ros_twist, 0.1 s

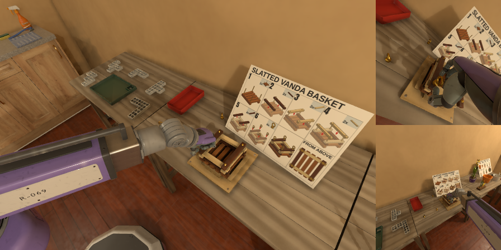R 611 -268 880, -2 -1 -100, 97 -24 -1, 16, tips 17 23 104, 17 72 105, 6 36 87, -8 32 78, -18 32 70. Base. Camera 262 -527 1485, 51 45 -73, 54 -83 -14

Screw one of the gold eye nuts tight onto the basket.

twist: {linear: {x: 0.013, y: -0.002, z: 0.000}, angular: {x: -0.02, y: 0.04, z: 2.23}}
gripper: {position: 0.009}
thumb: {thumb_x: 0.000, thumb_y: 0.011, thumb_z: 0.000}
index: {index_x: 0.000, index_y: -0.011, index_z: 0.000}
middle: {middle_x: 0.000, middle_y: 0.000, middle_z: 0.000}
ring: {ring_x: 0.000, ring_y: 0.000, ring_z: 0.000}
little: {little_x: 0.000, little_y: 0.000, little_z: 0.000}
cmd_vel: {linear: {x: 0.000, y: 0.000}, angular: {z: 0.00}}
